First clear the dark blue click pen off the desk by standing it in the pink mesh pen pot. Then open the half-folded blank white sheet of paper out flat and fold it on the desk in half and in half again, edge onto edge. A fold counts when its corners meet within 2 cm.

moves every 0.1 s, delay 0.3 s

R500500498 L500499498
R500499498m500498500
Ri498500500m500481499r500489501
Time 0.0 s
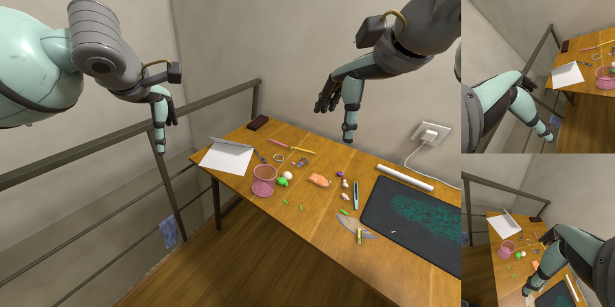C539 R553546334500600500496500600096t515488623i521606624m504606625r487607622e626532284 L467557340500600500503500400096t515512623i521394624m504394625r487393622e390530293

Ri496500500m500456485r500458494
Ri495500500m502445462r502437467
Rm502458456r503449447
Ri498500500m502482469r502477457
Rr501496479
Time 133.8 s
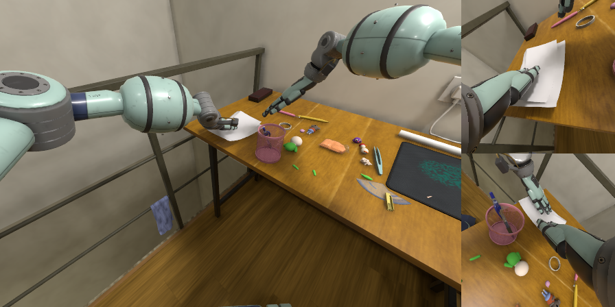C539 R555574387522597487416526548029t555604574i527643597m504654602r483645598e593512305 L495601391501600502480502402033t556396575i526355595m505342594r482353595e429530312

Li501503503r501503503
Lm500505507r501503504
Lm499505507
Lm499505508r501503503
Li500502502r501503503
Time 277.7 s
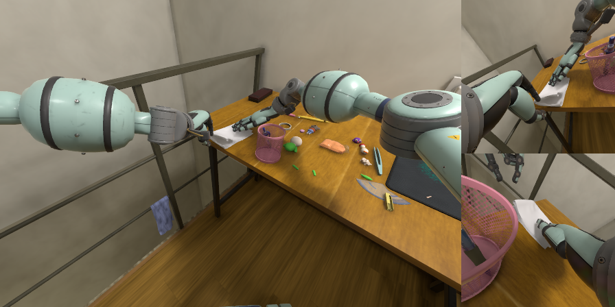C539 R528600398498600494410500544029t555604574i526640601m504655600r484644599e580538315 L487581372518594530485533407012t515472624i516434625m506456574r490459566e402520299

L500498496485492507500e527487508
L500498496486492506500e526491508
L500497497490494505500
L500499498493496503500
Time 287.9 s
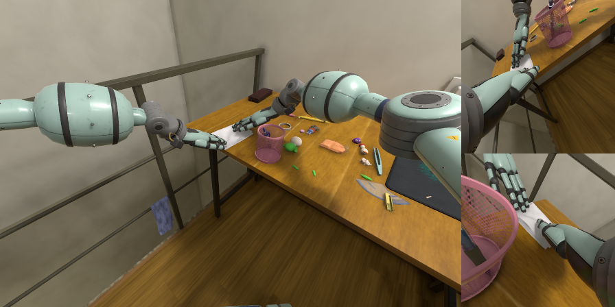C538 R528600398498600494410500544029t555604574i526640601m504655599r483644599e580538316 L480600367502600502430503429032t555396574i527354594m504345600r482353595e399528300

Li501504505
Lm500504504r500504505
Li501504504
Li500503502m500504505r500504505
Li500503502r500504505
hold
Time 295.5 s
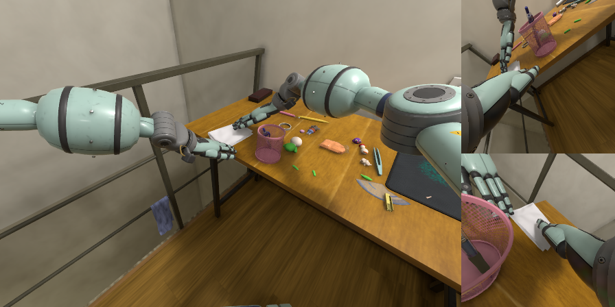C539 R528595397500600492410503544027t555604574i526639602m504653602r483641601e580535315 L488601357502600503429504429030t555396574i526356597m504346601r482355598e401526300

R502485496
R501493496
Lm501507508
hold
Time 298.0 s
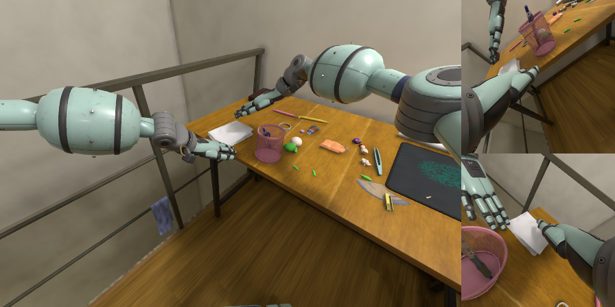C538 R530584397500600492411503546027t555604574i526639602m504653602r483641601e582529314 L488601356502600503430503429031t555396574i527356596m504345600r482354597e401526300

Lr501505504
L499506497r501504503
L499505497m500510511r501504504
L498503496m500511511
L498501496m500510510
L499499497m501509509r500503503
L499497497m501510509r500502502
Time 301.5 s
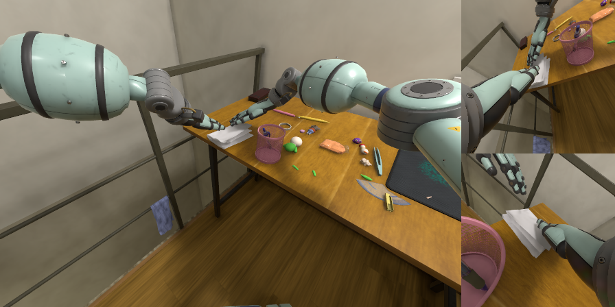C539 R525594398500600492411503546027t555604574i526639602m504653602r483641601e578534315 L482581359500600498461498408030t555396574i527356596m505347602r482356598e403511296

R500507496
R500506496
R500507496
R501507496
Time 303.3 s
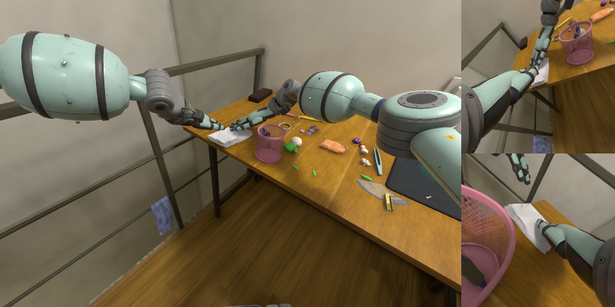C539 R525600398498600494411501546028t555604574i526640601m504655600r483643599e579538316 L482581359500600498461498408030t555396574i527356596m505347602r482356598e402511296

R500490495
R499488495
R496486494
R493486492
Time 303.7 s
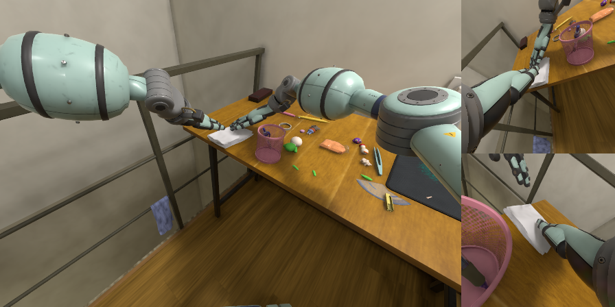C539 R525598397500600492411503546027t555604574i526639602m504654601r483641601e578536315 L482581359500600498461498408030t555396574i527356596m505347602r482356598e403511296

R490489490500498500500
R487492488500496500500
R486497488500495500500
R490501490500496500500
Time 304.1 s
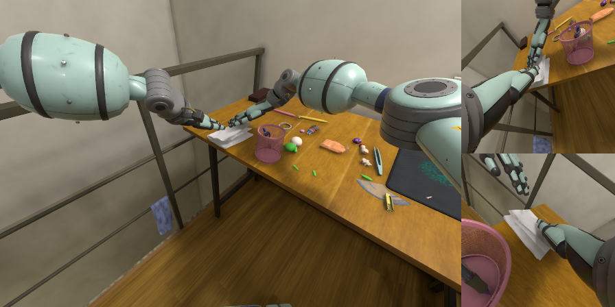C539 R523593396500600492411504545027t555604574i526639602m504653602r483641601e579533315 L482581359500600498461498408030t555396574i527356596m505347602r482356598e402511296

hold
hold
R500499497
hold
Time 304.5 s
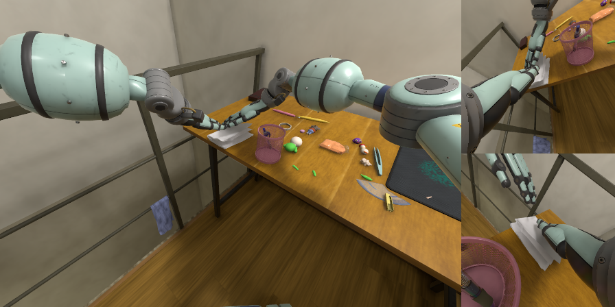C539 R519593393501600492408504540027t555604574i526639602m504653602r483641601e578532315 L482581359500600498461498408030t555396574i527356596m505347602r482356598e403511296

R502498498
R506496500500502500500
R505497500
R498500496501499500500
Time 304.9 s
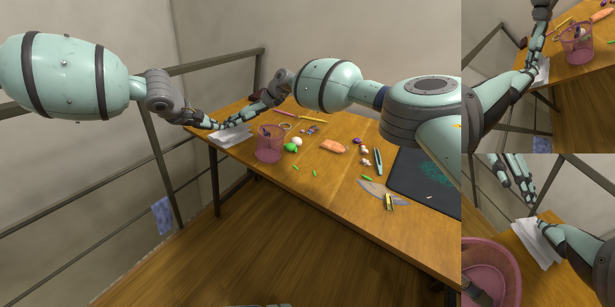C539 R519593393500600492408504540027t555604574i526639602m504653602r483641601e578532315 L482581359500600498461498408030t555396574i527356596m505347602r482356598e403511296

R493504492501497500500
R494507493
R498509496
R500509497
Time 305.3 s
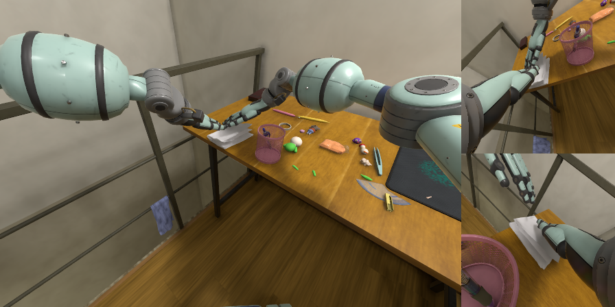C539 R518593393500600493408503539027t555604574i526639602m504653602r483641601e578533315 L482581359500600498461498408030t555396574i527356596m505347602r482356598e403511296

R501507497
R501506497
R501507497
R501507497
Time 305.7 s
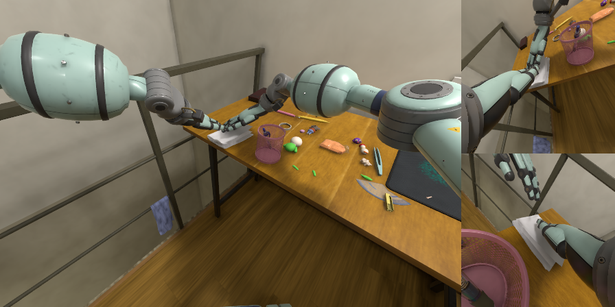C539 R518597393500600493408503539027t555604574i526639602m504653602r483641601e578534315 L482581359500600498461498408030t555396574i527356596m505347602r482356598e402511296

R500507497
R501507496
R501508496
R501508496
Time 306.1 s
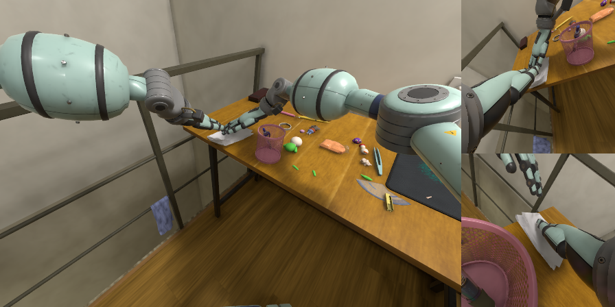C539 R518599393499600493408502539027t555604574i526639602m504654601r483642600e578536316 L482581359500600498461498408030t555396574i527356596m505347602r482356598e402511296

R500508496
hold
hold
R501506496
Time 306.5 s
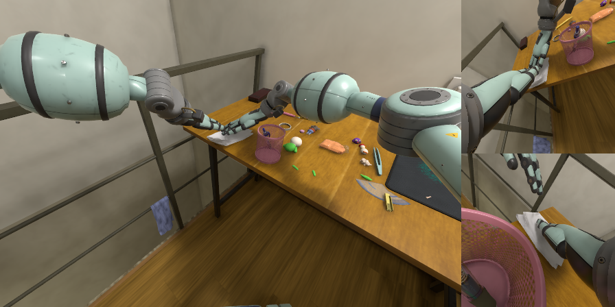C538 R518600393498600495408500539028t555604574i526640601m504655599r483643599e579537316 L482581360500600498461498408030t555396574i527356596m505347602r482356598e402511296

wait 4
R501505496
R501504496
R501502496
R501499496
R501497497
R501495497
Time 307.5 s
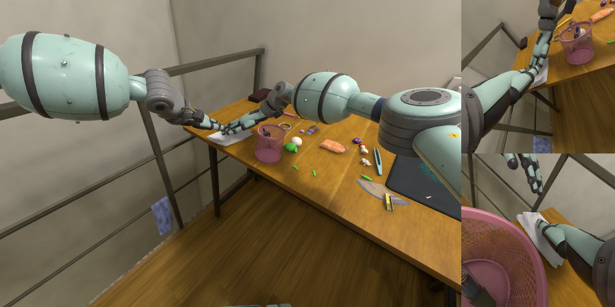C539 R518600393497600494408500539028t555604574i526640601m504655599r483643599e579537315 L482581360500600498461498408030t555396574i527356596m505347602r482356598e402511296

R501494497
R500492497
R500490497
R501488497
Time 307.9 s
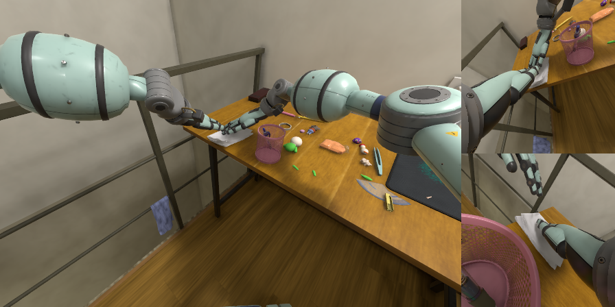C539 R518599393499600493408502539027t555604574i526639602m504654601r483642601e578536315 L482581359500600498461498408030t555396574i527356596m505347602r482356598e403511296

R503486498
R505484500
R509482503500502500500
R511484503500503500500
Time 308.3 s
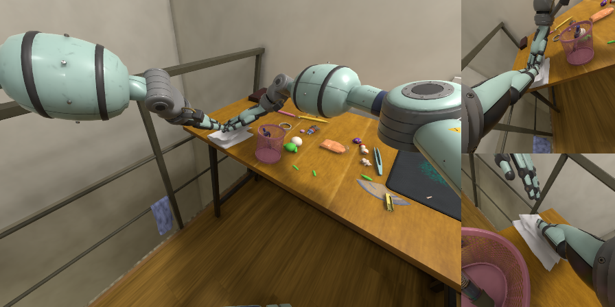C539 R518595393500600493408503539027t555604574i526639602m504653602r483641601e578533315 L482581359500600498461498408030t555396574i527356596m505347602r482356598e403511296

hold
hold
hold
R500499497
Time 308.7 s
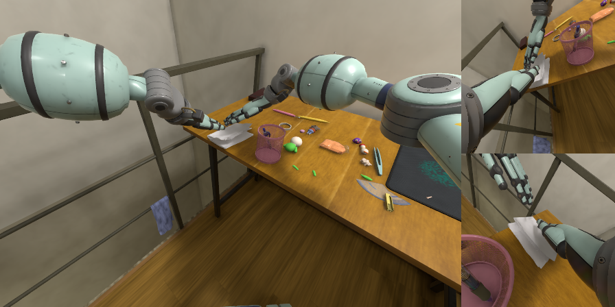C539 R522589395500600493409503541027t555604574i526639602m504653602r483641601e578531315 L482581359500600498461498408030t555396574i527356596m505347602r482356598e402511296

R498501495
R493507493500498500500
hold
R503496499500501499500
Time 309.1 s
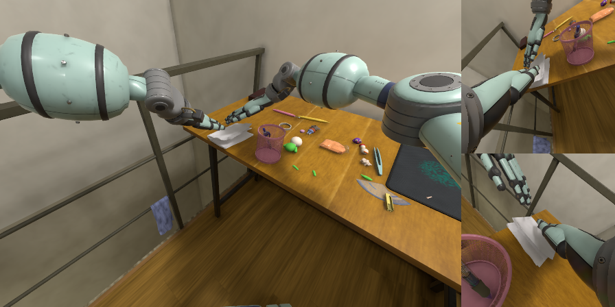C539 R521589394500600492409503541027t555604574i526639602m504653602r483641601e578531315 L482581359500600498461498408030t555396574i527356596m505347602r482356598e402511296

R514485504500504499500
R519481506500505500500
R518483505500504500500
R514487504500503500500
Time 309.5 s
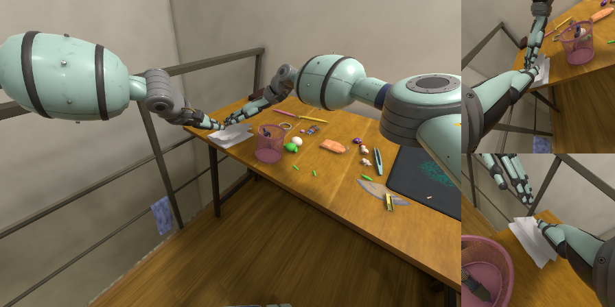C539 R522588395501600492409504542027t555604574i526639602m504653602r483641601e578531315 L482581359500600498461498408030t555396574i527356596m505347602r482356598e403511296

R508492500500502500500
hold
R501498496
hold
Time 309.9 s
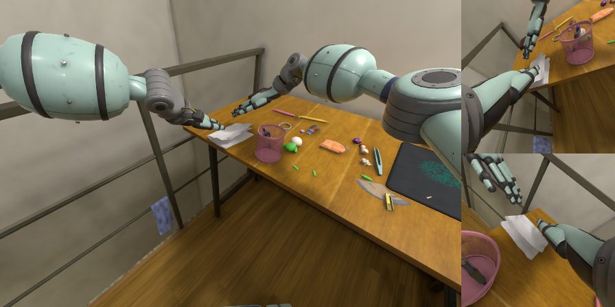C539 R528583398500600492411504546027t555604574i526639602m504653602r483641601e578530315 L482581359500600498461498408030t555396574i527356596m505347602r482356598e403511296

hold
hold
R501501494 L499501500500502500500
R502504493 L498503502501505500500
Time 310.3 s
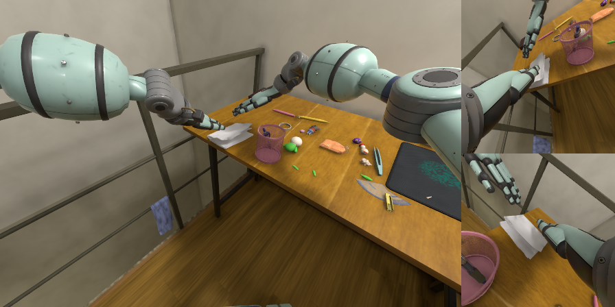C539 R528583398500600492411504546027t555604574i526639602m504653602r483641601e578530315 L482581359500600498461498408030t555396574i527356596m505347602r482356598e403511296

R503508490501499500500 L496507506501510500500
R504511488501498500500 L495510508500514500500
R504512488500498500500 L494512510500516500500
R503512490500498500500 L494511510501517499500
R502512493 L494511509501515499500
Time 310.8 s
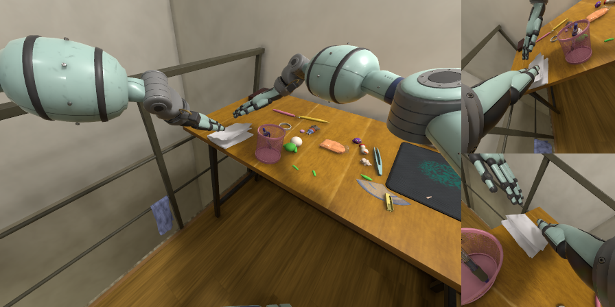C539 R529586396500600492411503545027t555604574i526639602m504653602r483641601e583530314 L481583362499600499452499412030t555396574i527356596m505347602r482356598e401515296

R501511496 L495512507501513499500
R501510497 L498511503500508500500
R501510497 L499511499500504500500
R501508496 L500510497e506508506
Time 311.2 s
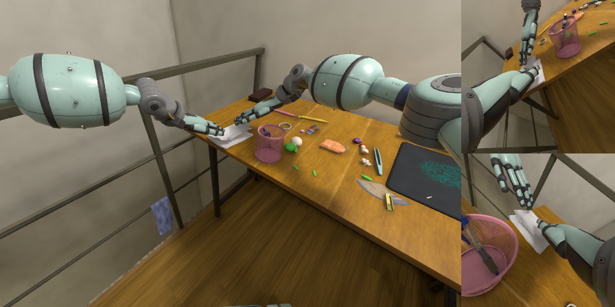C539 R530591394500600492410503543027t555604574i526639602m504653602r483641601e585532313 L479588366500600500433500425030t555396574i527356596m505347602r482356598e399522297

R501507496 L500510496
R500507497 L500509497
R500508497 L500511497
R500508497 L500510498
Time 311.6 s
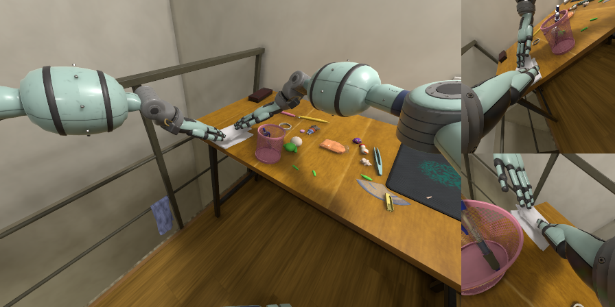C539 R530595394500600492410503543027t555604574i526639602m504653602r483641601e585534313 L478593367500600500429500429030t555396574i527356596m505347602r482356598e399524298

R501507497 L500508497
R501506497 L500508497
R501507496 L500508498
R501508497 L500509499
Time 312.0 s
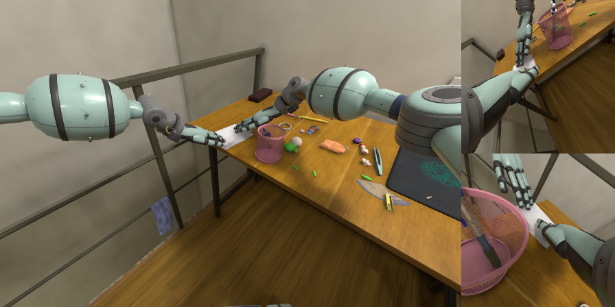C539 R530599394500600492410503544027t555604574i526639602m504654601r483642601e585536313 L478597366500600500429500429030t555396574i527356596m505347602r482356598e399526298

R501508497 L499509498i499501501
L499508498r500501502
L499508498m500501502
Li499502502r501503503
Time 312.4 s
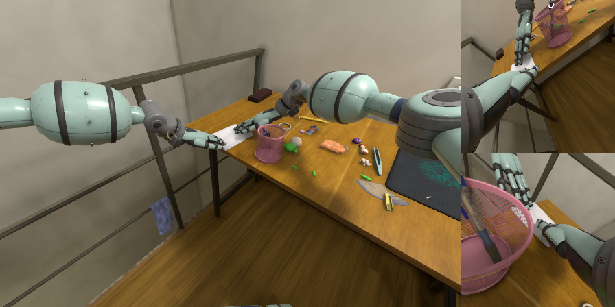C538 R530600394498600494410501544028t555604574i526640601m505655600r484643599e586537314 L479600367501600501429501429031t555396574i527355596m504346601r482354596e398528299

Li499503503
R500506497 Lm500503504
Lm500504504r500503503
Li500503503
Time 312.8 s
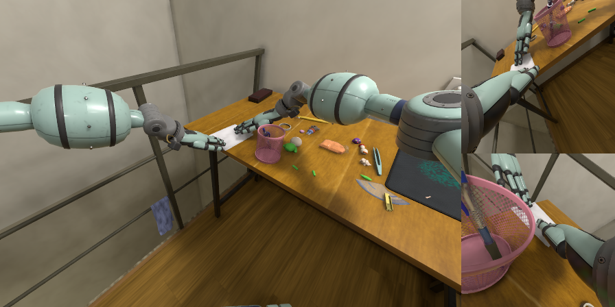C538 R530600394497600494410500544028t555604574i526640601m505655600r484643599e587537314 L478601367502600502429503429031t555396574i527355595m505345600r482354596e398529299

Li500503503m500504504r500503504
Li500503503m500504505
Li500502503m500505506
L499506498m499505506
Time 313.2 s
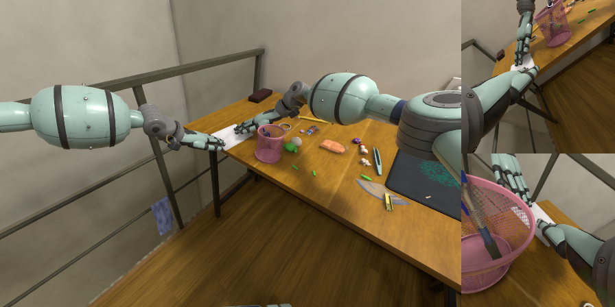C538 R530600394497600495410500544028t555604574i526640601m505655600r484643599e587537314 L479601367502600502429503429030t555396574i527357596m505345600r483355596e398529299

R500505497 Li500502503r500503503
R500503497 Li500502503m499505506
R500500497 L499506498m499506506
R500497497
R500494497 Lm499506507
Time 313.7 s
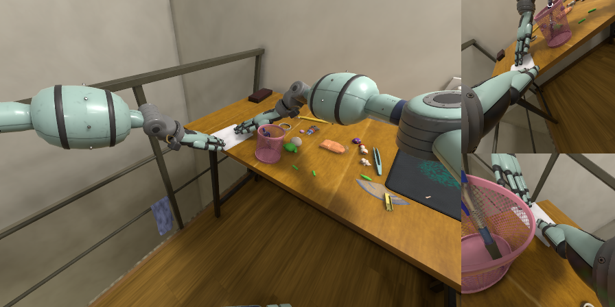C538 R530600394497600494410500544028t555604574i526640601m505655600r484643599e587537314 L479601367502600503429504430030t555396574i527357597m504345600r483355597e398529299

R500491497 Li500501501r499502503
R499488497 Li500501500
R497487497 Lm499506507
R494487495499499499500 Lr499502502
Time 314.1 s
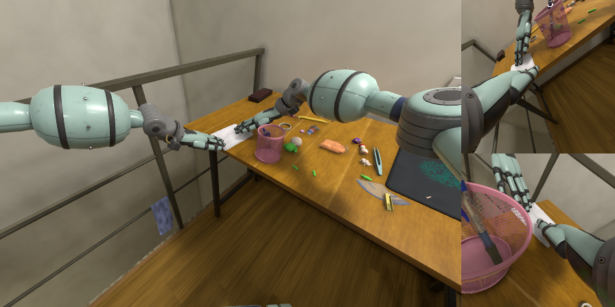C539 R530598394499600493410503544027t555604574i526639602m504654601r483641601e586536313 L479600367503600503429504430030t555396574i527357598m505346601r483355598e397529299

R492488493499497499500 Lm499507507r499502501
R488491492500494498500
R491495494500495498500
hold
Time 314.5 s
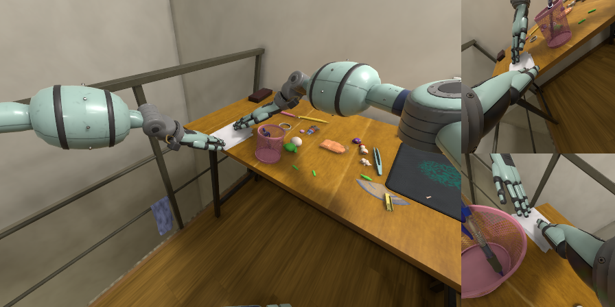C538 R528593392501600492409504542027t555604574i526639602m504653602r483641601e585532314 L479600367503600503429504430030t555396574i527357597m504346601r482356598e397529299

Li501500500
L501500499500500500500r500501501
Lm499507508
Li500499500m500506506r500499500
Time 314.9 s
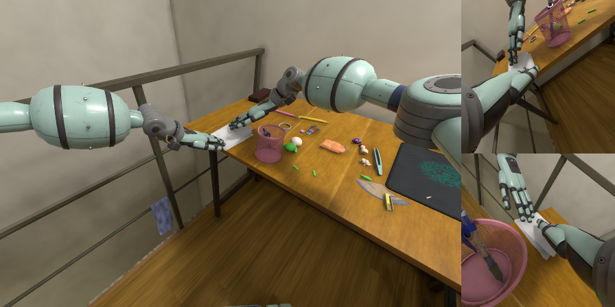C539 R526592391503600492408505538027t555604574i526639602m504653602r483641601e583532314 L479600367503600503429504430030t555396574i527357597m504346601r482356598e398529299

Lr500499499
Lm500504504r500499499
Li499500499
R502500499500502500500 L499505496497499503500i500499498m500503503
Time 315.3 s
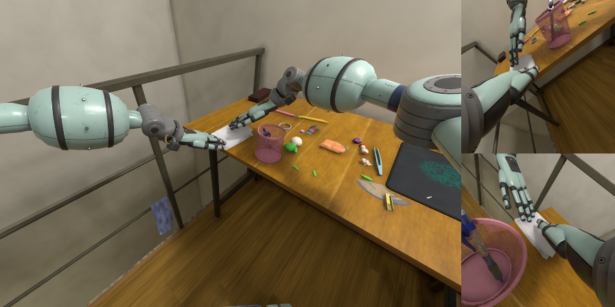C539 R526592391503600492408505538027t555604574i526639602m504653602r483641601e583532314 L479600367504600504429506430029t555396574i527356597m504349604r482356598e397529298

R506501500501503501500 L498508495495499505500
R502500498500500500500 L498509496495499505500i500499498m499503504
R492499494499495499500 L499509497
R487500492499493498500 L499509497496500503500i501499498m499506507
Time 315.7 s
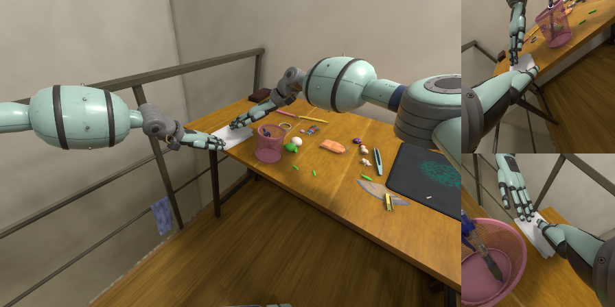C538 R527592392502600492408505540027t555604574i526639602m504653602r483641601e584532314 L479600367502600503429504429030t555396574i527357598m505346601r482355597e398529299

R490505493500494498500 Li501499498r501501502
R496508496 Li501499497m499508508r501502502
R499510497 Li501499497r501502503
R500509498 Li501499496m499508509r501503503
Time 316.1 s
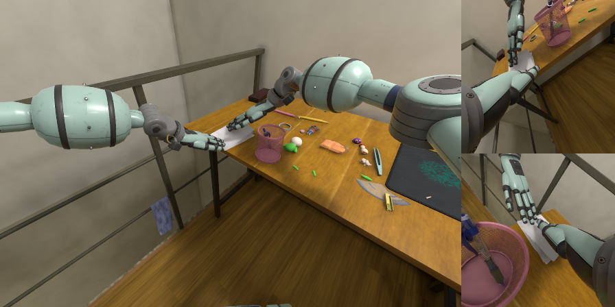C538 R524593390504600492406507533027t555604574i526639602m504653602r483641601e581532315 L479601367502600502429503429031t555396574i526357597m505344599r482353595e398529299

R501508498 Lm499509510
R501508498 Li502498495
R501508498 Li501500498m499510511
R500508498 Li500501502m499511511r500503503
